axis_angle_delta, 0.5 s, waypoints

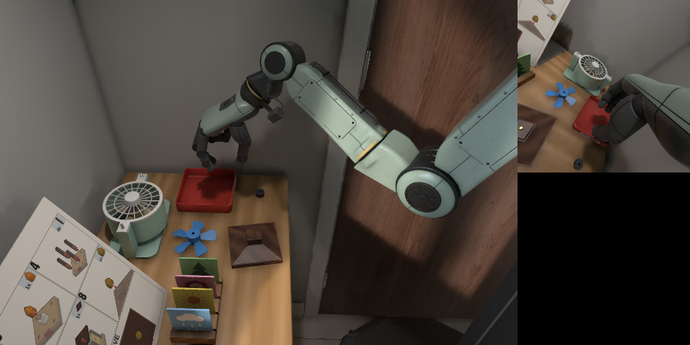R 571 -251 888, 0 0 -100, 100 -1 0, 41, tips 20 26 149, 31 86 150, 8 86 150, -14 49 80. Base. Camera 468 411 1426, 3 -76 -65, -100 -4 0

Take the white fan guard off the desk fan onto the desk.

position: 17.7 7.8 1.2; rotation: 0.15 -0.26 0.95 2.2; gripper: 4.1; thumb: 0.0 0.0 0.0; index: 0.0 0.0 0.0; middle: 0.0 0.0 0.0; ring: 0.0 0.0 -0.1
base: 0.0 0.0 0.0
